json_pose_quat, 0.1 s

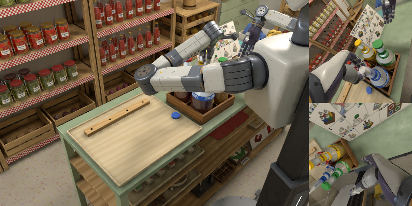R 576 -223 270, -58 75 -33, 37 -13 -92, 96, tips 15 -12 123, 21 106 124, 4 106 125, -13 107 122, -28 104 102. L 451 84 310, 0 -2 -100, -94 34 0, 17, tips 15 -28 124, 24 -61 126, 6 -59 125, -10 -42 56, -22 -42 51. Base. Camera -550 753 963, 74 -30 -61, -37 -93 0
{"right": {"position": [0.576, -0.223, 0.270], "rotation": [0.562, -0.741, -0.343, 0.127], "gripper": 0.096, "thumb": [0.015, -0.012, 0.123], "index": [0.021, 0.106, 0.124], "middle": [0.004, 0.106, 0.125], "ring": [-0.013, 0.107, 0.122], "little": [-0.028, 0.104, 0.102]}, "left": {"position": [0.451, 0.084, 0.310], "rotation": [0.007, 0.576, -0.818, 0.005], "gripper": 0.017, "thumb": [0.015, -0.028, 0.124], "index": [0.024, -0.061, 0.126], "middle": [0.006, -0.059, 0.125], "ring": [-0.010, -0.042, 0.056], "little": [-0.022, -0.042, 0.051]}, "base": [0.000, 0.000, 0.000]}

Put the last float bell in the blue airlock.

{"right": {"position": [0.576, -0.223, 0.269], "rotation": [0.562, -0.742, -0.343, 0.128]}, "left": {"position": [0.450, 0.085, 0.304], "gripper": 0.002, "thumb": [0.018, -0.041, 0.121], "index": [0.023, -0.053, 0.123], "middle": [0.006, -0.056, 0.124], "ring": [-0.011, -0.043, 0.056], "little": [-0.021, -0.042, 0.051]}}
